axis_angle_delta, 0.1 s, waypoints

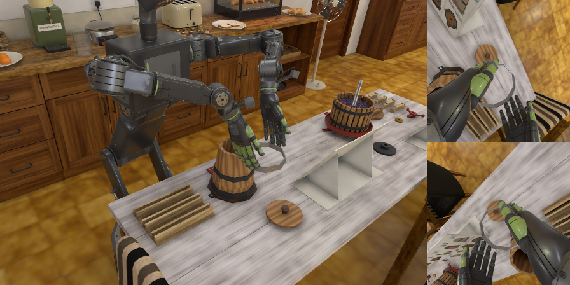R 542 53 1097, 14 91 -39, 35 -41 -84, 30, tips 56 104 74, 27 143 96, 5 153 102, -18 145 97, -40 123 85. L 539 81 1101, 27 -87 -40, -33 -48 81, 30, tips 55 -104 75, 27 -144 97, 4 -153 102, -18 -145 97, -40 -123 85. Base. Camera 1068 -730 1679, -57 61 -55, 71 70 4

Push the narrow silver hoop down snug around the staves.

right position: -0.4 1.5 0.5; rotation: 0.95 0.03 0.31 4.5; gripper: 1.5; thumb: 0.0 0.0 0.0; index: 0.0 0.0 0.1; middle: -0.5 -1.9 1.7; ring: 0.6 -1.7 1.6; little: 0.0 0.0 0.0
left position: -0.2 -1.4 0.3; rotation: -0.97 -0.04 -0.25 4.4; gripper: 1.5; thumb: 0.0 0.0 0.0; index: 0.0 0.1 0.0; middle: -0.2 1.6 1.5; ring: 0.2 2.0 1.7; little: 0.0 0.0 0.0
base: -1.3 0.5 -0.1
